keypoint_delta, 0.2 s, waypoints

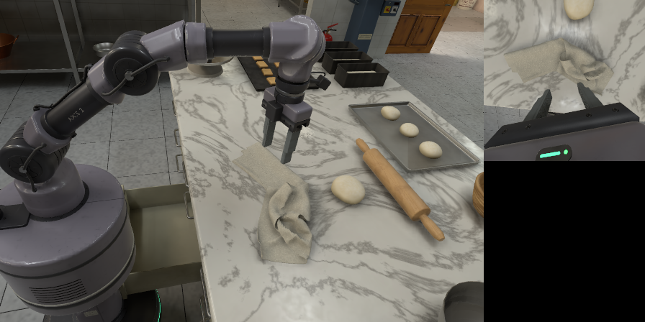R 127 469 594, -2 100 -1, 56 0 -83, 62. Camera 1533, 6 65 76, 100 -9 0

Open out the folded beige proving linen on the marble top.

R529542503503501486505499515
